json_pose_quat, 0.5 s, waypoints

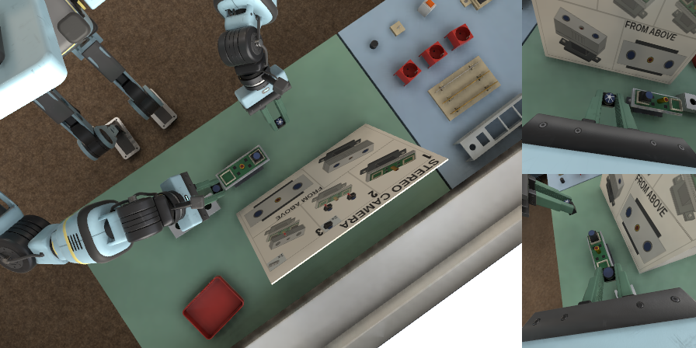R 563 143 125, 16 65 -75, 97 -24 0, 21. L 535 359 113, 69 -6 -72, -10 -100 0, 23. Base. Camera 650 206 992, -5 4 -100, 65 76 0
{"right": {"position": [0.563, 0.143, 0.125], "rotation": [0.220, -0.735, -0.577, -0.281], "gripper": 0.021}, "left": {"position": [0.535, 0.359, 0.113], "rotation": [0.017, 0.926, -0.045, 0.374], "gripper": 0.023}, "base": [0.000, 0.000, 0.000]}

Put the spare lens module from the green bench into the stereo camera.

{"right": {"position": [0.553, 0.178, 0.096], "rotation": [0.243, -0.691, -0.627, -0.266], "gripper": 0.000}, "left": {"gripper": 0.000}}
